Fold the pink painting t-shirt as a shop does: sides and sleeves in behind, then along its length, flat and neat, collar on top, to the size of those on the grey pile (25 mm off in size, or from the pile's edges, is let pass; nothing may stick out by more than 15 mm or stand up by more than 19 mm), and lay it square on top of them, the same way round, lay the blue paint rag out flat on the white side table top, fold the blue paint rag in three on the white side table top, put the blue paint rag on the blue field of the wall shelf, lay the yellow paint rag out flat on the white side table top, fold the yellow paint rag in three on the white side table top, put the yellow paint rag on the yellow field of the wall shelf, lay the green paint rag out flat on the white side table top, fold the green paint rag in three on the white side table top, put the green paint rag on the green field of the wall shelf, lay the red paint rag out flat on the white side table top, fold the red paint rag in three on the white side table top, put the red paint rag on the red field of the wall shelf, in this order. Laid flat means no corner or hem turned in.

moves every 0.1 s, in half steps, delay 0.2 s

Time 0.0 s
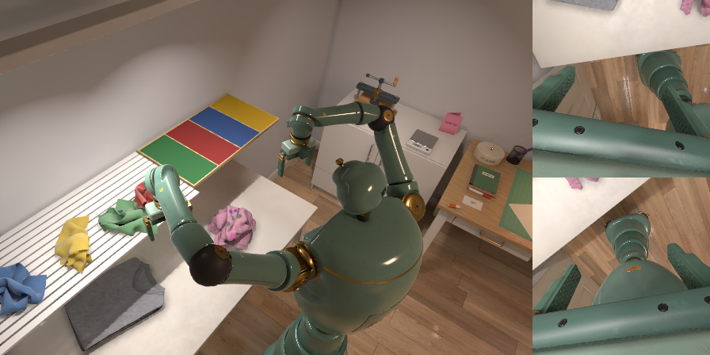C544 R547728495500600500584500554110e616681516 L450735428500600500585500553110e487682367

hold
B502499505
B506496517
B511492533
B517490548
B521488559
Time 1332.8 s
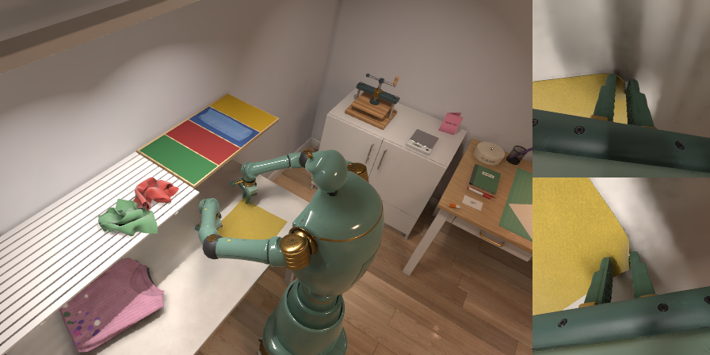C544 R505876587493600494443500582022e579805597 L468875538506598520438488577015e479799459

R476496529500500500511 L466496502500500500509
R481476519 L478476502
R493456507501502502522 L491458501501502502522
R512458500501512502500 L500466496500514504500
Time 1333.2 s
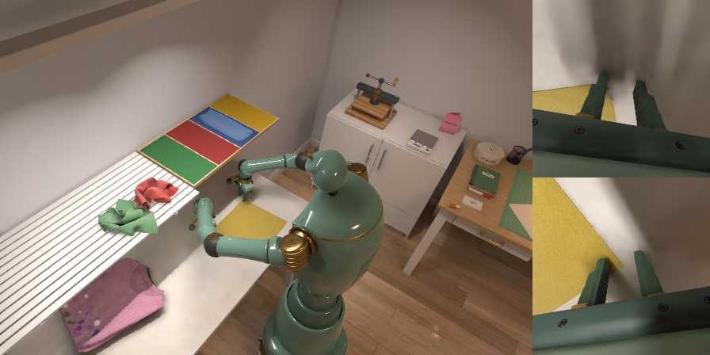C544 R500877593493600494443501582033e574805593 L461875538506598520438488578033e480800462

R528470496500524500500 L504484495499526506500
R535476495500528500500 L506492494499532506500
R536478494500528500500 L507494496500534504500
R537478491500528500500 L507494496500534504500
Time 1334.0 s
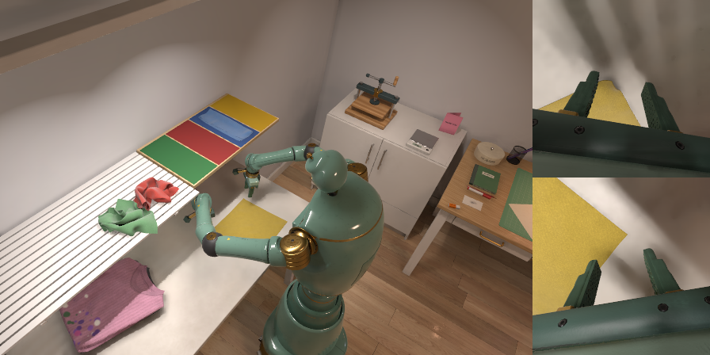C544 R510864592490599497471500596055e586799604 L461868537506598518470485594055e478797460

R508496497 L507494493499534506500
L507494493500532504500
R500500500499500498500 L506494494501532506500
L506494494500534507500
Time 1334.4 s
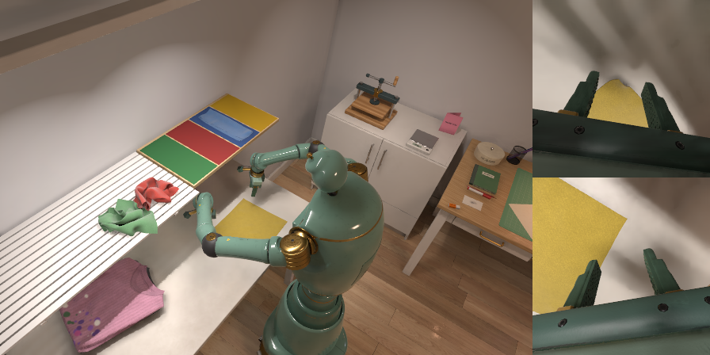C544 R514862591489599499483499599055e590797607 L463867536506599515496485599055e478797459

L508494495499534506500
R502498499 L508494495499532506500
L508496495499532506500
L507496496499532506500e497492499
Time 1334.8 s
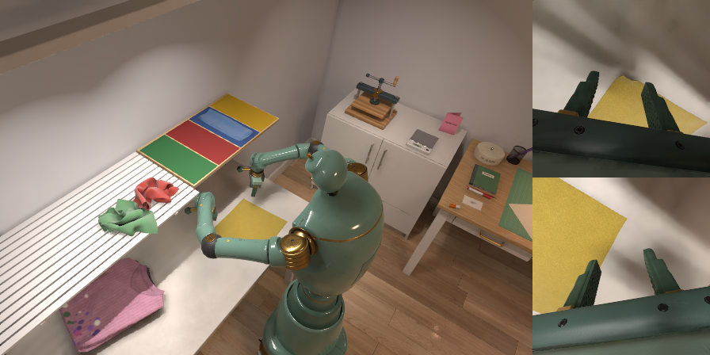C544 R514862591490599498483500599055e589797607 L464866534505599514522485596055e478797458

L507494496500534504500
L507492496501534506500
L507492496500534507500
L506494494499532506500
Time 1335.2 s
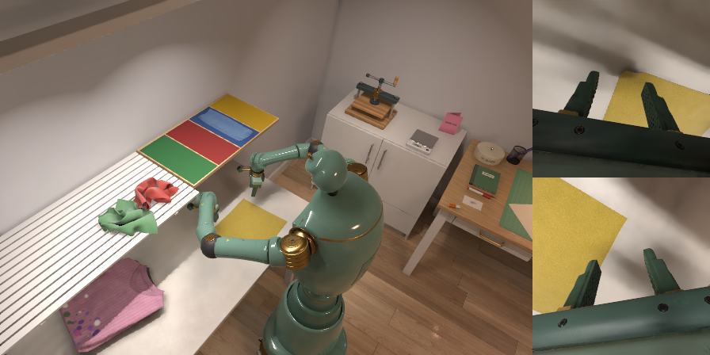C544 R514862591490599498483500599055e590797607 L466865533505599513549487586055e477796457

L507494496499532506500
L506494494499534506500
L506494494499534506500
L506496494501534506500
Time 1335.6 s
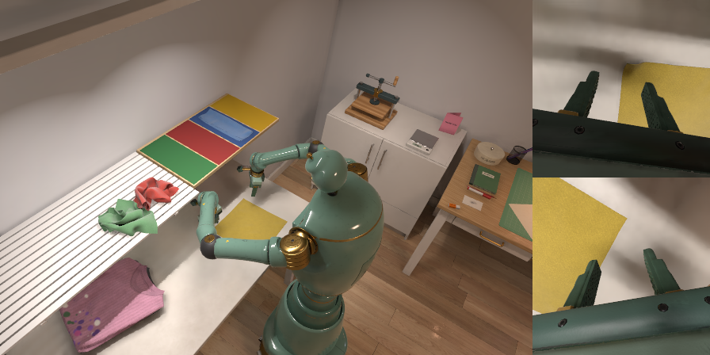C544 R514862591490599498483500599055e590797607 L467864532503599511570490571055e477796456

L506496494501532506500
L508494495499532506500
L507494496499534506500
L507494496499534506500
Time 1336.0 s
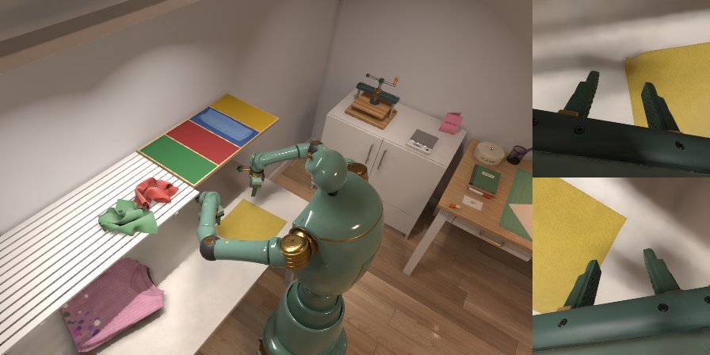C544 R514862591490599498483500599055e590797607 L468863531501599511586493551055e477796455

L507494496499534506500
L507494496500532507500
L506494494501530506500
L504496495499520503500
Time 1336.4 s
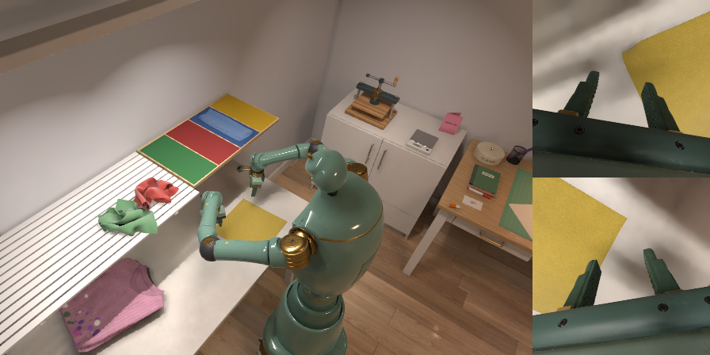C544 R514862591490599498483500599055e590797607 L469862530500599510595497530055e476796454

hold
L503500501500500500500
hold
hold
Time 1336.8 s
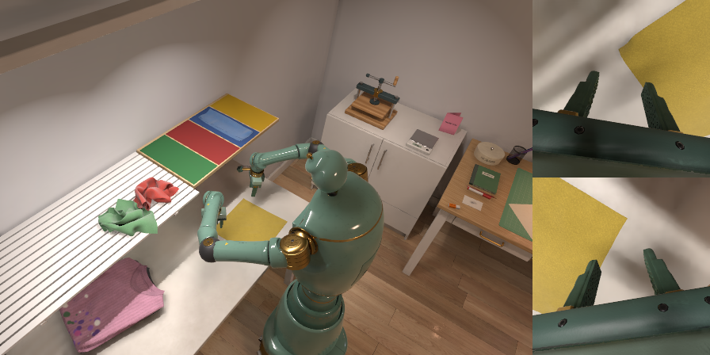C544 R514862591490599498483500599055e590797607 L470861530499599510599500515055e476796453

hold
hold
L500498500
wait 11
R485520495499498498500 L502522511497498499500
R470542493500498496503 L500544523493496497503
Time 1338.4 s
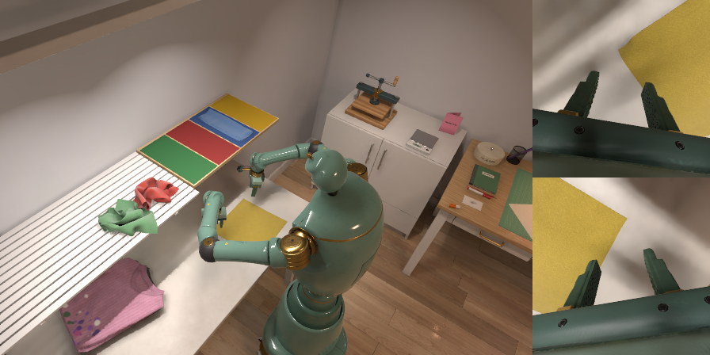C544 R514862591490599498483500599055e590797607 L470861530498599510599500516055e476796453

R466552491499496494500 L498552527492496495500
R469550491500496496495 L498548527493498497495
R474552493501498497500 L502550522496498498500
R480550494501498497500 L501546516497498499500
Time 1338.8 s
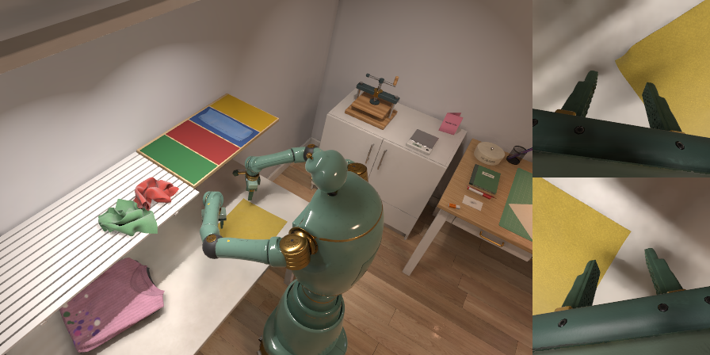C544 R508871590494600497481502598056e581802600 L470870535501600506598498518058e480801463

R489532497 L498530508498498501506
hold
R500502500
L500502500
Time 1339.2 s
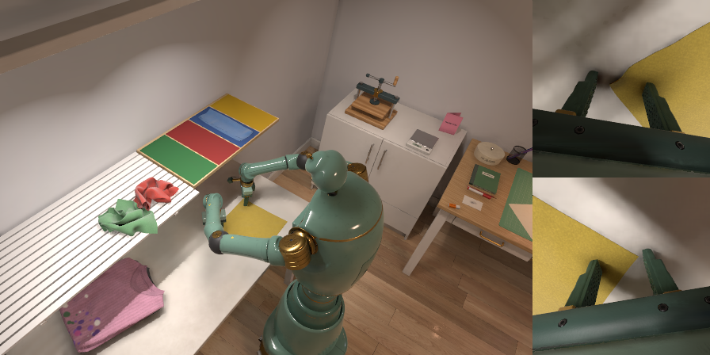C544 R505879589496600497480503598053e577806595 L470878538502600503598498519057e484804468

hold
hold
R501504497501500502494 L503502501502502499493
R502508496501500502487 L507502503503502501487
R504508495 L508502502
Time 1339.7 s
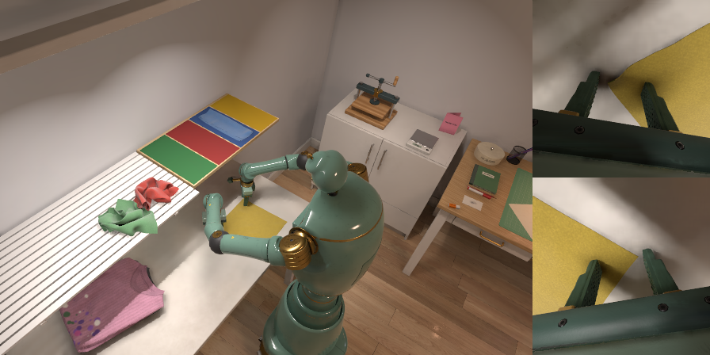C544 R505879589495600497480502598053e577806595 L470878538502600503598498519054e484804468

R504508495500500500492 L508502502500500500492
R503508493 L510502501
R504508495502500499495 L509502499500500500494
R505508492 L509504499
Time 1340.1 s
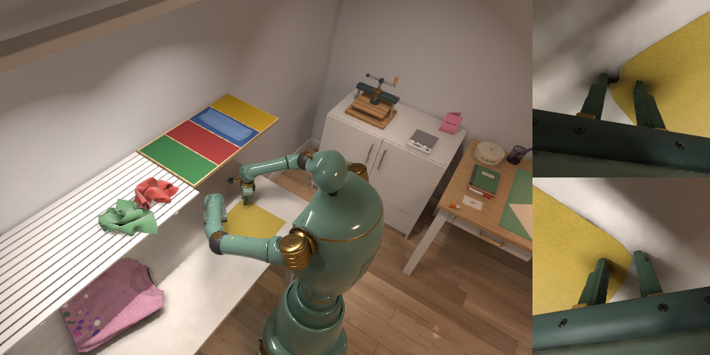C544 R505879587494600496480502598032e577806595 L471878538502600504598497519032e483804468

R506510494500500500493 L506504499500500500494
R505510492 L507504500
R503510493500500500494 L507504500500500500493
R505510492 L507504500
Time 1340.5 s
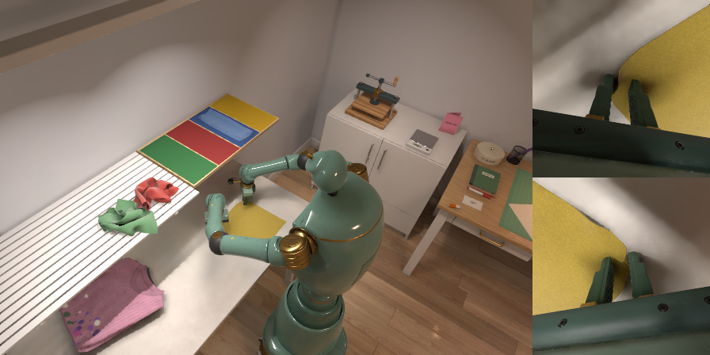C544 R505879586494600497480502598020e577806595 L473878538502600505598497519020e483804467

R505510492502500499494 L506504499498500501494
R505510492 L507504500
R506510494500500500495 L506504499500500500495
L504502500500500500500
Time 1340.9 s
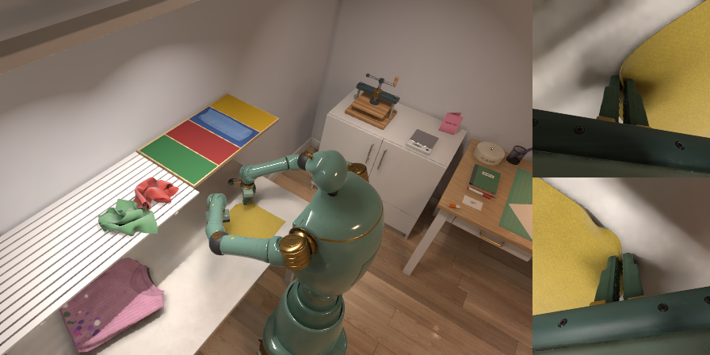C544 R505878585494600497480502598006e577806595 L474878539502600505598497518006e483805467

R503508498e498496501 L502500499
R503498498 L502490499
R502488499 L501480497
R502486499 L501482497
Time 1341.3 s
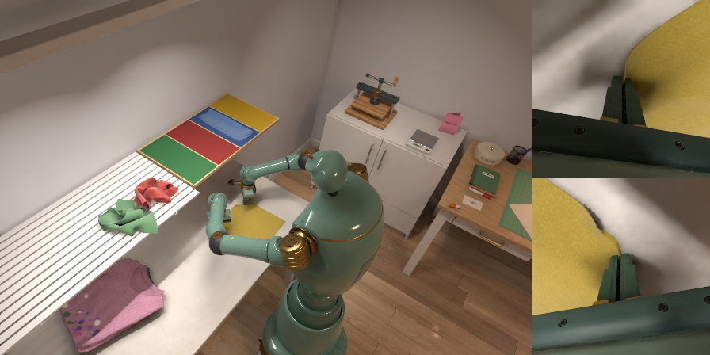C544 R505878584494600497480502598002e578805596 L475878539502600504598497519002e483804467

R502492499
hold
hold
hold
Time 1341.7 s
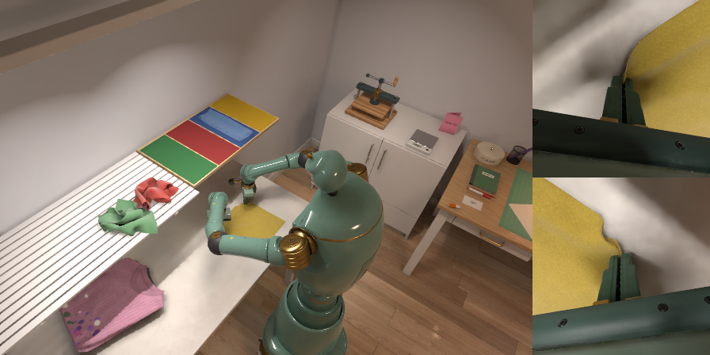C544 R506877584494600497480502598002e578804597 L475875538502600504598497519002e483803466

hold
R505490497500486500500 L505492497500514500500
R508484495500472500500 L508484495500526500500
R512480493500468500500 L510482494500532500500
R515482490500468500500 L515482493500532500500
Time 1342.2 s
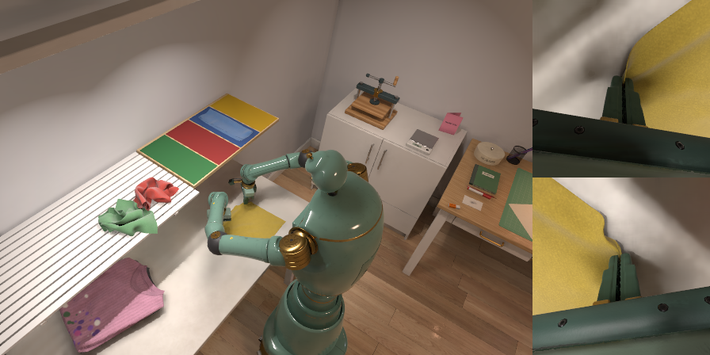C544 R506875583495600496470502595002e579804598 L476873538502600504600497509002e482802466

R517484489499468498500 L515484490500532500500
R516486488501468497500 L514484489500532500500
R516486488502468499500 L516488488500532500500
R519488488500468500500 L517490489500532500500
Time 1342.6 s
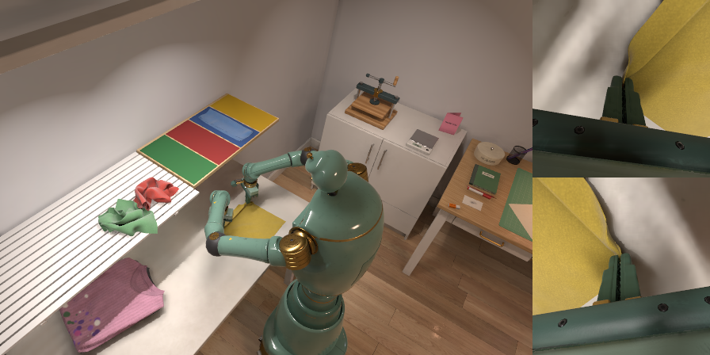C544 R510871581496600495447502585002e581802599 L479870536503600504599498484002e481801463

R521488489498468501500 L519492488498532501500
R522490486499468498500 L518494487498532501500
R522494486499470498500 L519496486499532498500e495494492
R522496486500468500500 L521496485499532498500
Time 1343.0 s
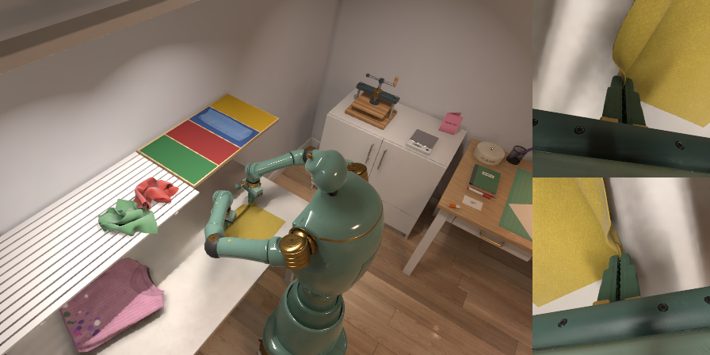C544 R513869579497600494431502572002e583802601 L482868534503600503593498464002e480801462

R522498486500468500500 L520498487500532500500
R522500486500468500500 L520502487500532500500
R522504486500468500500 L519504486500532500500
R522506486500468500500 L519506486500532500500
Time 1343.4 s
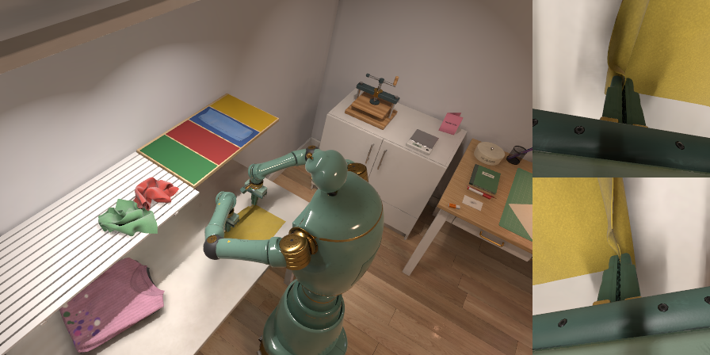C544 R518869576499600494414502551002e586802603 L487868531504600502580498440002e479801459

R522506486499468498500 L519508488500532500500
R520506487499468498500 L517510489500532500500
R517510489502468499500 L516512488500532500500
R517512489502470499500 L516512488500532500500
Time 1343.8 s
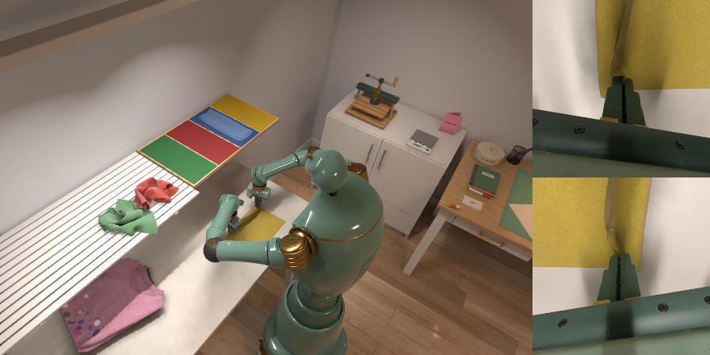C544 R522870573500600493405503531002e588803603 L490869529505600501565498424002e479802457

R516512488500470500500 L516514488498532501500
R514514489498468501500 L514516489498530501500
R512516493500468500500 L514516492500532500500
R510514494500470500500 L510516494500530500500
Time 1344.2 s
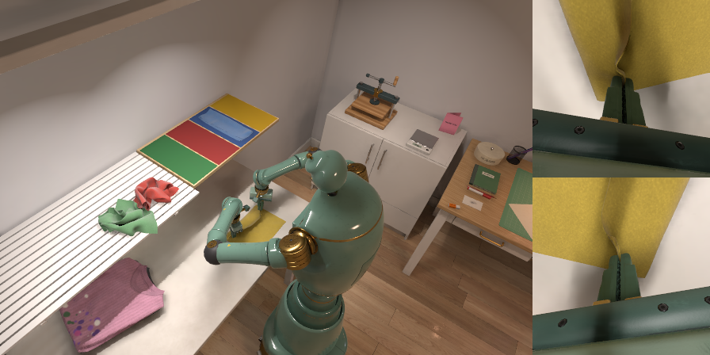C544 R526873570502600494400502504002e590806603 L494873526504600499542497409002e480805456

R507508496500482500500 L505510497500518500500
R503502498500494500500 L502502499
hold
hold
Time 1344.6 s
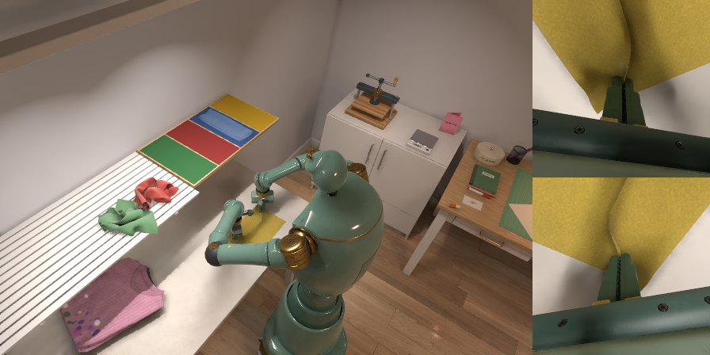C544 R527875570503600494401503490002e590807603 L495875525504600499529497404002e481807456

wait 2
R511502503500500500514 L503500489500500500515
R521506503500500500520 L507502477500500500520
R531506504 L510502470
R535506504 L509502466
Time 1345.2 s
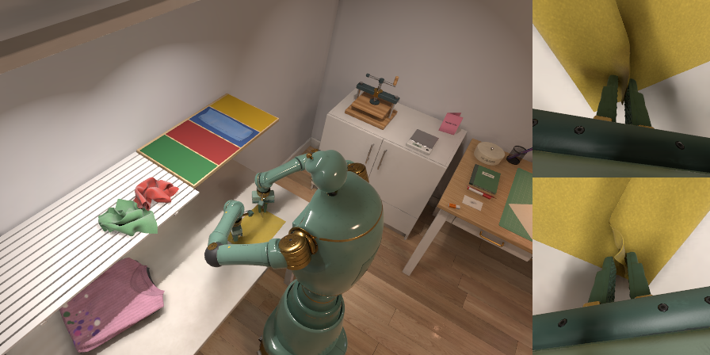C544 R529876570503600494401503490022e591807603 L495876524504600499529497404022e481807455

R538504505 L510502463
R536496506500500500511 L510498463500500500511
R524474504 L507476474
R513456499500498500521 L509456488500502500521
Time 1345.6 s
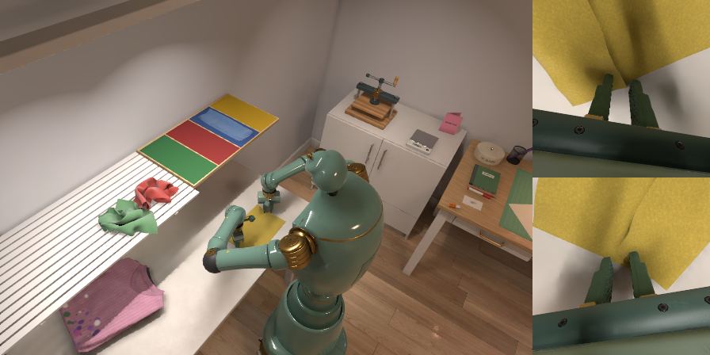C544 R536877571503600494400502490033e597808605 L497876516504600499529498404033e480807449

R520460483503496501500 L525460491501506502500
R534472467504494502500 L545474486502510503500
R539480461505494504500 L556480480502510503500
R541484460505494504500 L558480476502512503500
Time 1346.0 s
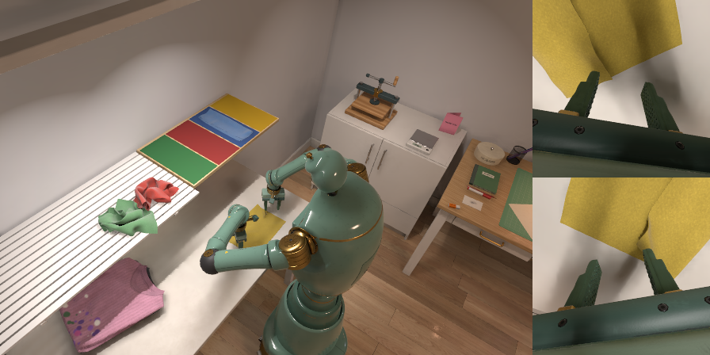C544 R542869568502600496401501488054e601803609 L503868512503600500525500403054e478803445

R541484460505494504500 L555482478502512503500
R541484463503494505500 L549482484502510503500
R526490477 L531488490501506502500
R509496492500498500500 L511496495
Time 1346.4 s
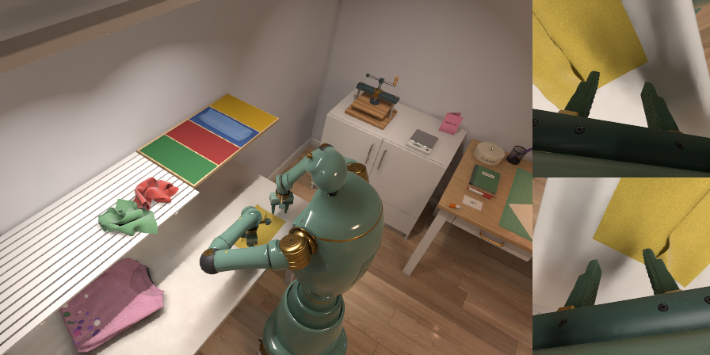C544 R551865559497600499401497483054e604803610 L515864508500600502517502402054e477802445

hold
hold
hold
hold
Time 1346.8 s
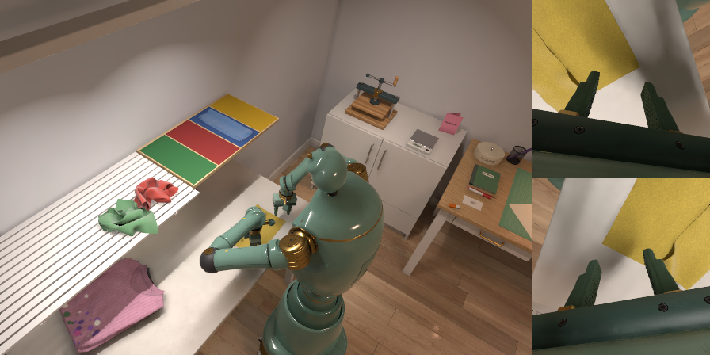C544 R552865558497600499402497482054e604803610 L516864507500600502516502401054e477802446

R507528496 L507528496
R514554492 L511556491500502500500
R515566493 L511568491
R512560497500502500500 L507562493
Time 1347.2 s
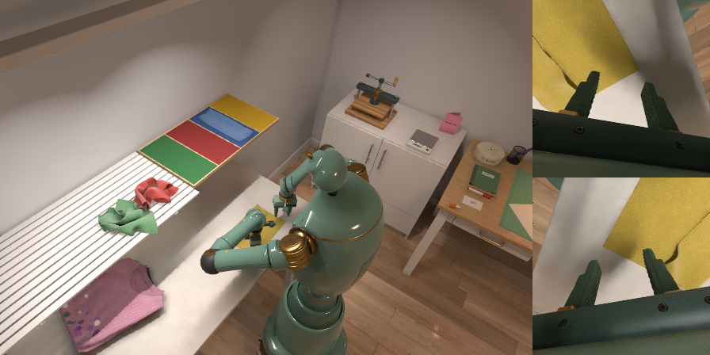C544 R553869558498600499402498482054e604804609 L517868507500600502516502401054e478803445

R509536499 L506538494
R504512500500500500500 L502512496
hold
hold
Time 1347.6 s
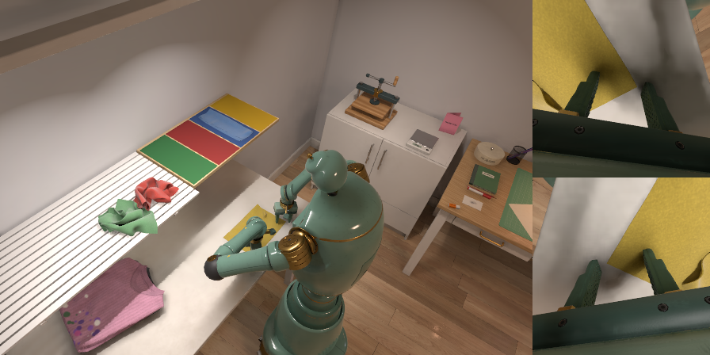C544 R555879557498600499401498483054e607811607 L518878506500600502516503401053e481811444

R497504499500500500494 L501504502500500500494
R494504499502500499487 L500504504498500501487
R492506498 L499504510
R494506499499500498492 L498504508499500498493
R494504499 L497504507
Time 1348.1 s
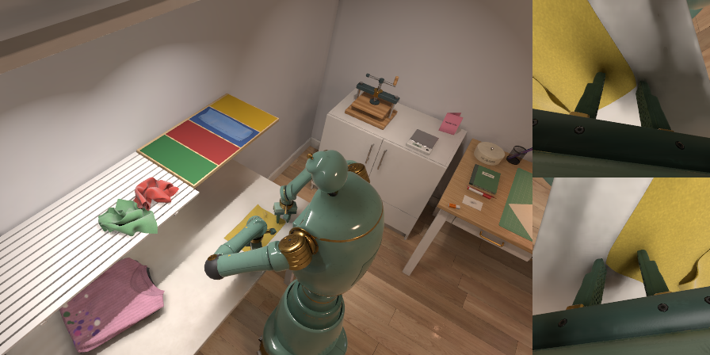C544 R554879557498600500402498483040e606811607 L518878506499600502515502401040e481811445

R494504499499502498495 L499504506500500500493
R492504498 L497504507
R493504500502500499493 L499504506498500501494
R493504500 L498504508
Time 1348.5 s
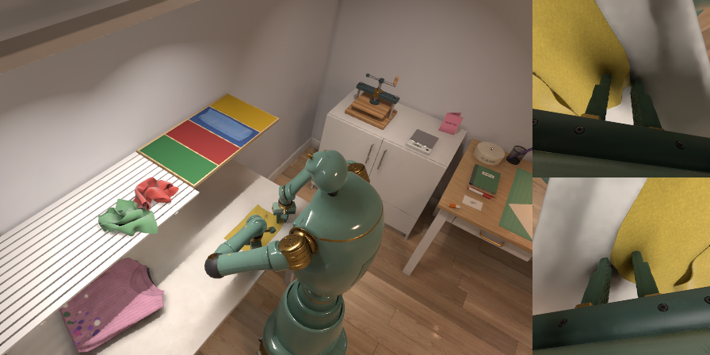C544 R553879557498600499401498484027e605811606 L518878508499600502515502401026e481811446

R493504500500500500494 L499504506499500498494
R492504498 L497504507
R492504498499500498494 L500504507500500500494
R492504498 L498504508
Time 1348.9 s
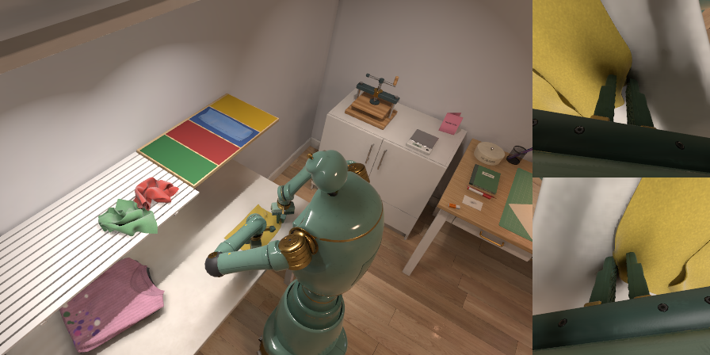C544 R551879556498600500401498483014e603811606 L518878510500600502515502401014e482811447

R494504499500500500495 L499504506498500501495
L499504506
R498500501 L499502503
R498490501 L498490501
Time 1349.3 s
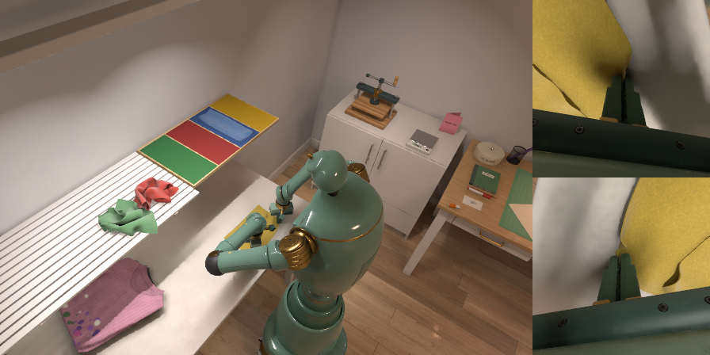C544 R549879556498600499401498483002e602811605 L518878511499600502515502401002e482811449

R498482501 L500480500
R500484500 L500484500
hold
L500498500
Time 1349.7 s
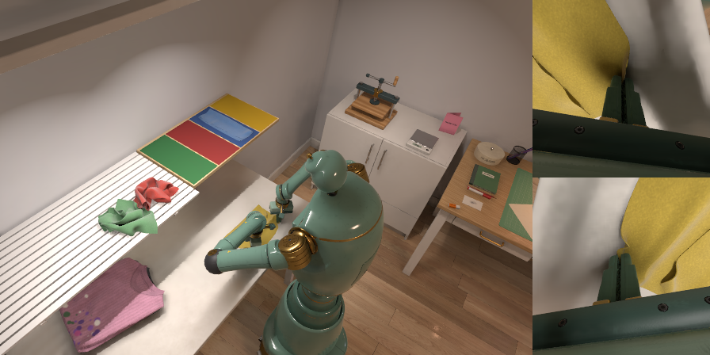C544 R549876556498600499401498483002e602810606 L518875511499600502515502401002e481809449

hold
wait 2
R497490502500514500500 L495492503502486499500
R490482506500528500500 L490484506502472499500
R486480508502532499500 L486480508499468498500
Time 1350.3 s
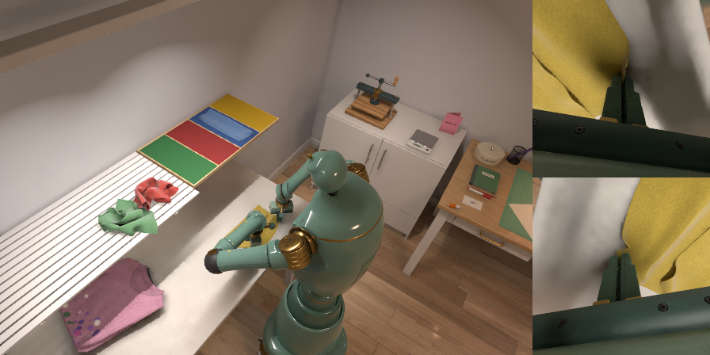C544 R549876556498600499401498484002e601809606 L517875511499600502516502401002e481809449

R487482510500532500500 L486480511498468501500
R486482511500532500500 L486480511500468500500
R484482512500532500500 L483482511500468500500
R481484512500532500500 L480486513500468500500
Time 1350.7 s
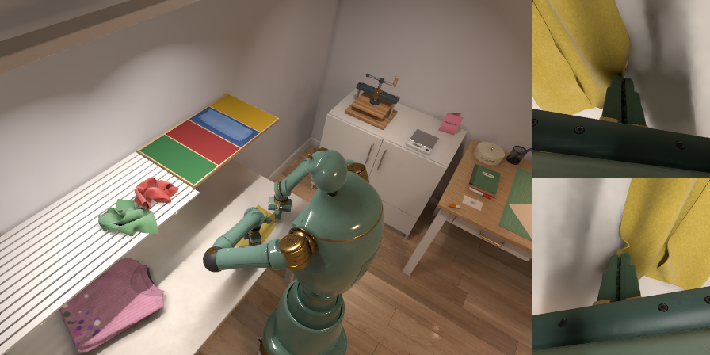C544 R547872558498600500400498505002e600807607 L515871513499600501537502407002e480806450

R482486513500532500500 L479488515500468500500
R482488516500532500500 L477488517500468500500
R479490515500532500500 L477488517500468500500
R477492517500532500500 L476492515500468500500
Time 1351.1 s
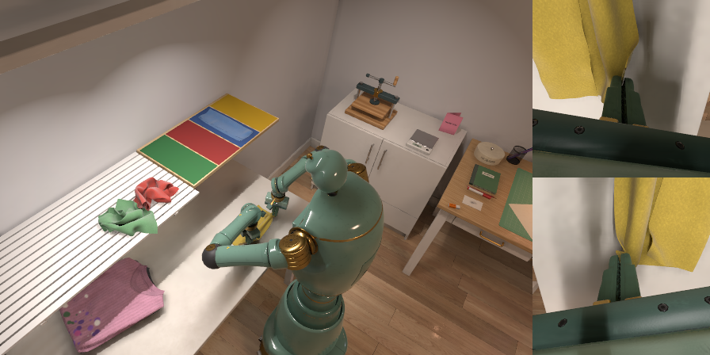C544 R543869561498600500405498530002e598804607 L511868516499600501558502419002e479803452

R477496517500532500500 L475496516500468500500
R477500517501532502500 L475498516500468500500
R477500517503532501500 L475498516500468500500
R479502515502532499500 L476502515500468500500
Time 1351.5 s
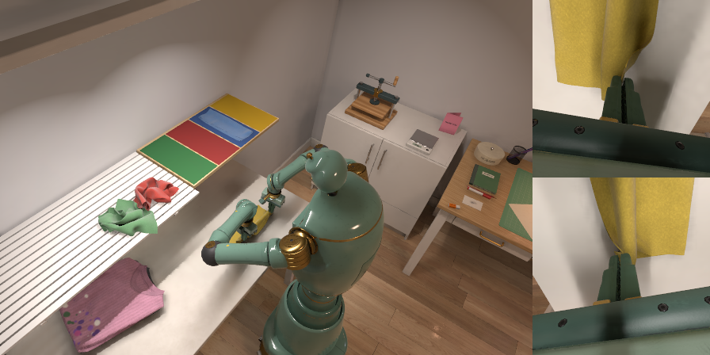C544 R538867565498600501416498555002e595803607 L505866520499600501578501437002e478801454

R481506514500532500500 L476506515500468500500
R481508514501532502500 L479508515501468502500e505508508
R481510514501532502500 L481508514499468503500
R482510513500530500500 L481510512498468501500
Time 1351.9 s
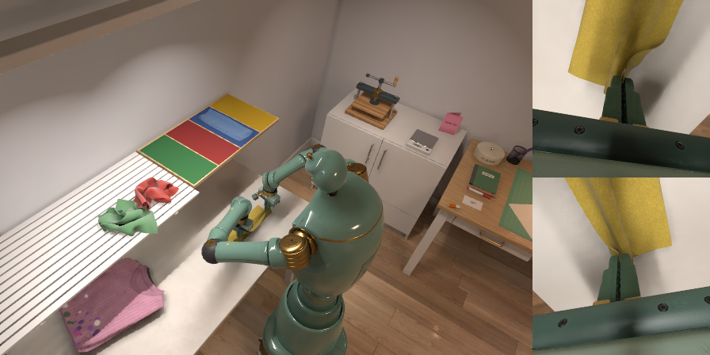C544 R534868568499600502430498571002e593802606 L500867523499600500590501455002e478801455

R484512512500530500500 L481512512500468500500
R486514511500532500500 L483516511500468500500
R487516510501532502500 L485516510501468502500
R489518509501532502500 L486516508501468502500
